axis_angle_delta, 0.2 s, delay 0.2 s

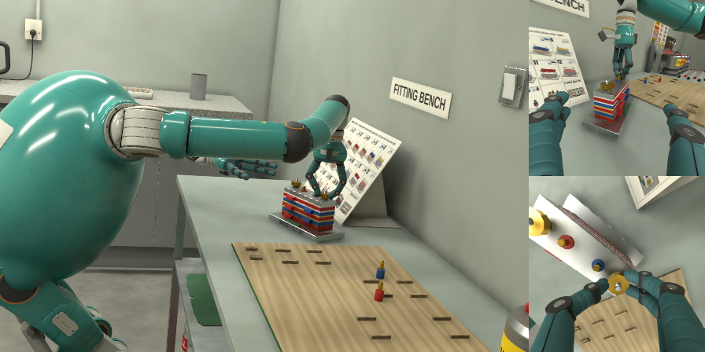R 637 -205 127, 0 0 -100, 72 -69 0, 19, tips 0 -19 144, 12 17 146, -12 18 146. L 555 10 129, 42 -90 -9, -91 -42 0, 126, tips 0 75 145, 12 -74 147, -12 -74 147. Base. Camera -487 -1551 583, 55 80 -24, 84 -54 11

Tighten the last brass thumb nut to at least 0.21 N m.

right position: 0.0 0.0 0.1; rotation: 0.00 0.00 -1.00 15.2; gripper: 0.5; thumb: 0.0 2.2 -1.1; index: 0.0 -1.6 -0.6; middle: 0.0 -1.7 -0.6
left position: 0.0 0.0 0.0
base: 0.0 0.0 0.0
